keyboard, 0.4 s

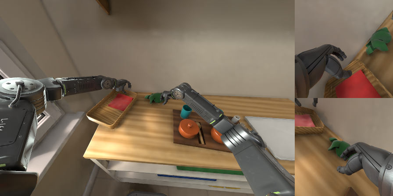R 109 478 490, -25 97 -2, -17 -2 99, 26, tips 12 20 104, 20 58 105, 5 58 105, -8 34 55, -18 33 50. L -145 434 572, 24 95 22, -44 30 -84, 41, tips 12 -13 104, 20 -66 105, 5 -66 105, -8 -33 55, -18 -33 50. Base. Head 4 42. Camera 1417, 0 67 74, 100 0 0

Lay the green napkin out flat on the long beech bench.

R> d1 L> d63 f27 w12 i8 e4 l2 z3 index 0 -1 0
